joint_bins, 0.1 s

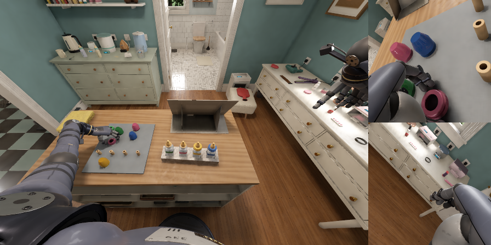R joints 103 56 -92 83 59 -100 85, 604 -453 405, 0 0 -100, 43 -90 0, 96, tips 15 -12 123, 21 106 124, 4 106 125, -13 107 122, -28 104 102. L joints 31 43 14 30 66 -82 -100, 475 578 25, 1 -1 -100, -65 76 -2, 57, tips 15 -10 125, 24 -83 126, 6 -83 126, -10 -40 66, -22 -40 59. Torso joints 845. Base. Camera 127 16 705, 66 14 -74, 20 -98 0

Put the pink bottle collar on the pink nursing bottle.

128 128 128 128 128 128 128 255 128 128 128 128 128 128 128 128 128 128 128 128 128 128 128 127 128 128 129 128 128 129 152 128 128 128 128 128 128 128 128 128 128 128 128 128 128 128 128 128 128 128
